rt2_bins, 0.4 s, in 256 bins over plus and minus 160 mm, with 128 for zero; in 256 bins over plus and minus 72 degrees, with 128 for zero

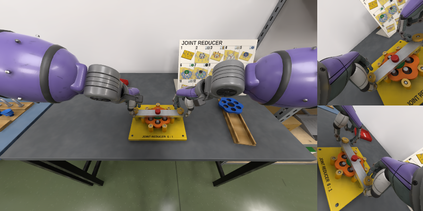R 489 -99 81, -1 0 -100, 85 53 -1, 40, tips 15 19 124, 24 75 126, 6 74 125, -10 40 66. L 491 99 82, 0 1 -100, -99 15 0, 41, tips 15 -19 124, 24 -74 125, 6 -75 125, -10 -40 66. Base. Head 0 45. Camera 182 0 414, 71 0 -71, 0 -100 0

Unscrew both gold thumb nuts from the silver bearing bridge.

0 128 128 129 128 128 68 148 128 128 128 128 128 128 128 128 128 128 128 128 128 128 128 128 128 69 147 128 128 128 128 128 128 128 128 128 128 128 128 128 128 128 128 128
